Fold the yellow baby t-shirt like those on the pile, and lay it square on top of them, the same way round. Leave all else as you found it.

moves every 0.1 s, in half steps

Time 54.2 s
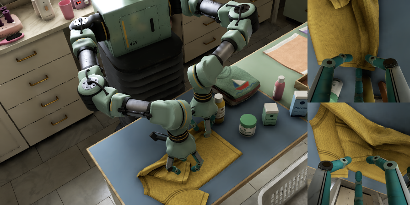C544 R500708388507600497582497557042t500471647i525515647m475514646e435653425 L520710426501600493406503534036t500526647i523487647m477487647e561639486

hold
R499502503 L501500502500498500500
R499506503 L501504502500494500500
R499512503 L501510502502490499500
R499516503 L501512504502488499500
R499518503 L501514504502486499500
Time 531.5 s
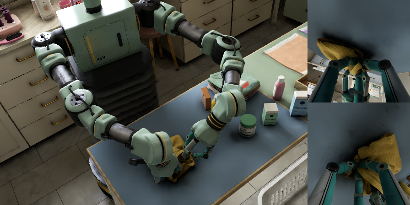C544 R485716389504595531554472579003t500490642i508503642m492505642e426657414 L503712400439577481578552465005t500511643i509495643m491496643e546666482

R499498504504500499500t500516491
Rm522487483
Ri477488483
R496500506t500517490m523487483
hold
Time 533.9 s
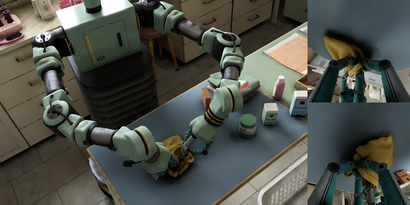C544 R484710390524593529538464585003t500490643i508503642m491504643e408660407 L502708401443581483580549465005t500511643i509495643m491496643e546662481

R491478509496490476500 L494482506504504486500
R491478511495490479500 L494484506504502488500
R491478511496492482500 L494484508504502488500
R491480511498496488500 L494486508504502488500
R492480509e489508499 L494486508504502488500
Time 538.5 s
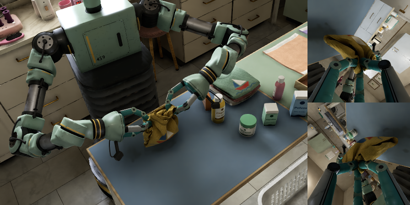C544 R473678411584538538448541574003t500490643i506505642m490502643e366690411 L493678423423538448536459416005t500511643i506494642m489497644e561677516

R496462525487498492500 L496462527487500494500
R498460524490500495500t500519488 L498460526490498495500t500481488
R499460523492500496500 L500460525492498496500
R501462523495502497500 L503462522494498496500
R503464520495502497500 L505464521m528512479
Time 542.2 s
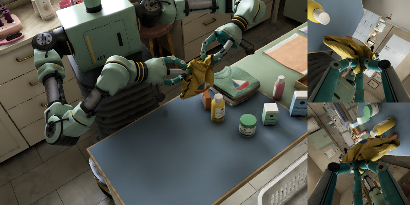C544 R509656443586537534450549572003t500490643i506505642m490502643e403677408 L528656455430537439542451423005t500511643i506494642m489498644e566659556

R553494531 L553494533
R553496531500498500500 L553496531
R554496530 L553496531499498498500
R554498528 L552498529
R555498526 L554500528
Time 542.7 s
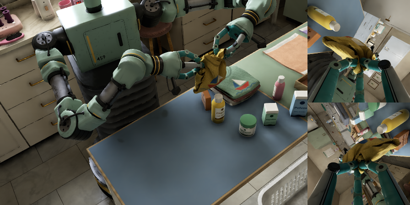C544 R520655449586538535449549571003t500490643i506505642m490502643e414675412 L539656461431537438542451424005t500511643i506494642m489498644e565656563

R555500526 L556502528500498500500
R558504527500498500500e556502530 L556504528
R557506525 L557504525
R557506525 L557506525
R556508523499498498500 L556510523500498500500
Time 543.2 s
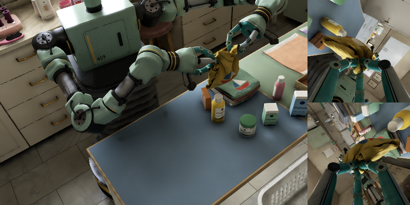C544 R532657454585538536448549570003t500490643i506505642m490502643e425674417 L551657466432537437543451424005t500511643i506494642m489498644e565654566

R556510521 L556512523
R555512520 L554512522
R553512518 L553512520
R552514516500498500500 L550514517499498498500
R549514513 L547516516
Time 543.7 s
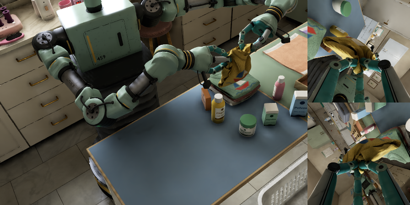C544 R544660458585537537448549570003t500490643i506505642m490502643e434674423 L563660470432537436544451425005t500511643i506494642m489498644e565655565

R546520512 L544520513
R543522509 L542524511
R540528506 L540528506502498499500
R539530504 L537530502
R534530501 L534530501
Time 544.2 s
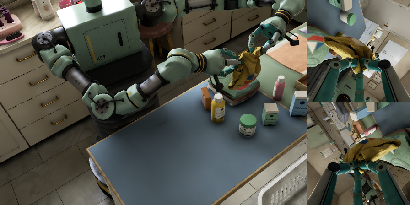C544 R553665459585537538447549569003t500490643i506505642m490502643e440674429 L572666471433538436545451425005t500511643i506494643m489498644e565657562

R530528501 L530528501
R523524499 L523526501
R518522498500498500500 L518522498
R514516497 L512516498
R510512499 L508510499
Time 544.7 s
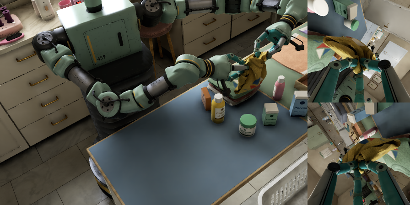C544 R558671459584538539447549569003t500490643i506505642m490502643e443675432 L577672471433538436545451425005t500511643i506494643m489498644e566660558

hold
hold
L496498501
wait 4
R494496500 L494496502498500501500
hold
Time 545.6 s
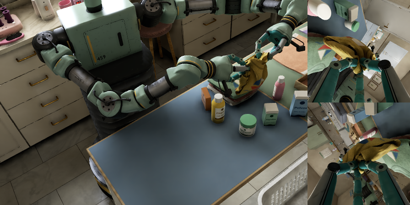C544 R559671459584538539447549569003t500490643i506505642m490502643e444676433 L578672471433538436545451425005t500511643i506494643m489498644e566660557

hold
L494496502
hold
R496496501
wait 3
R496500501499500498500 L496500501
R499504503 L499504503
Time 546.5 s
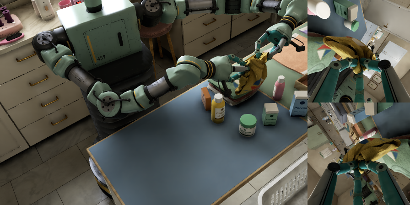C544 R559671458584537539447549569003t500490643i506505642m490502643e443676433 L577672471433537435545451425005t500511643i506494643m489498644e566660558

R501512504497498499500 L499512504499498498500
R502518506497498499500 L500518506
R502522506495496497500 L501522508496500495500
R502522506495496497500 L501522508494502496500
R500522506492496496500 L500522506494502494500
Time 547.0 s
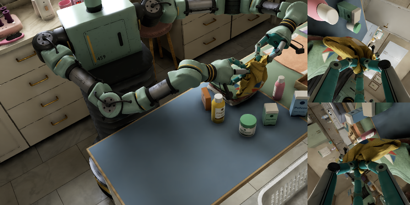C544 R560676459584537539446551567003t500490643i506505642m490502643e444678434 L578677472434537435544449426005t500511643i506494643m489498644e566661559

R498520507492496496500 L498520507494502494500
R496518508490494495500 L496518508493504492500
R492514509487494494500 L493514511491504491500
R491512511485494492500 L490512514488506489500
R488510515485492492500 L487510517487506487500
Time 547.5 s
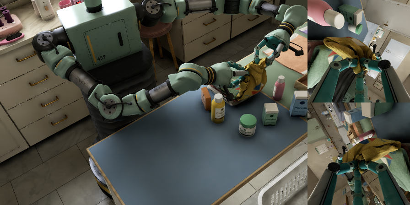C544 R559680461584537539446559560003t500490643i506505642m490502643e443680434 L578681473435537434539442429005t500511643i506494642m489498644e565661561

R487508517483492493500 L487508517487508485500
R485506520483492493500 L487506517487508485500
R485504520482492491500 L487502517487508485500
R487502517482492491500 L485502518487508487500
R486500515485492492500 L487500517487508487500
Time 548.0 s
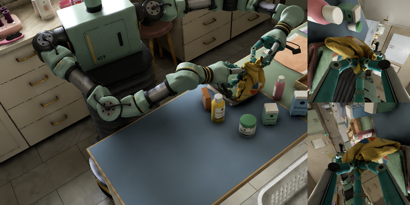C544 R557681464584537540446568550003t500490643i506505642m490502643e441682434 L576682477435538434529432432005t500511643i506494642m489498644e564659565

R487498513485494492500 L486500515488508489500
R489498512487496494500 L487498513491506491500
R491498509 L491498509493504492500
R492498507495498497500
L495498504
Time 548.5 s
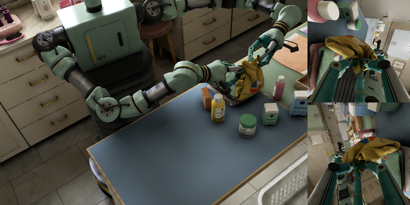C544 R556682466584537539447573544003t500490643i506505642m490502643e440683433 L575683478435538434523427435005t500511643i505494642m489498644e564657568

hold
hold
R495496504497498499500 L495496504497502499500
L494496506497502497500
R492498509492496496500 L492498509494504496500
R491498511490496495500 L491498511491504492500
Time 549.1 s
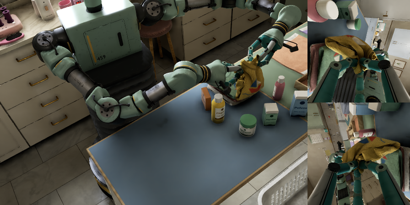C544 R556682466584537539448574542003t500490643i506505642m490502643e440683433 L574683479434537435521426436005t500511643i505494642m489498644e564656568

R488500515487494494500 L488500515491506491500
R487500517485494492500 L487500517487508487500
R487502517482492491500 L485502520487508485500
R485502520480492490500 L485502520484510484500
R485502518478490491500 L486502522482510483500
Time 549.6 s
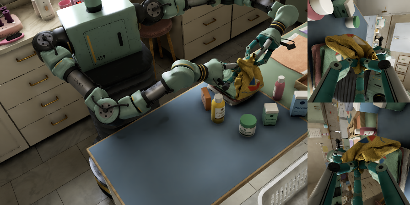C544 R554683469584537539450581531003t500490643i506505642m489502643e439683432 L573683482434537435512420442005t500511643i505494642m488498644e563653572

R484504520478490491500 L485504520482510483500
R484506520477490489500 L485504520482510483500
R484506520479490488500 L485506520482510483500
R485508518479490488500 L485508520482510483500
R485508518479490488500 L485508520480510484500
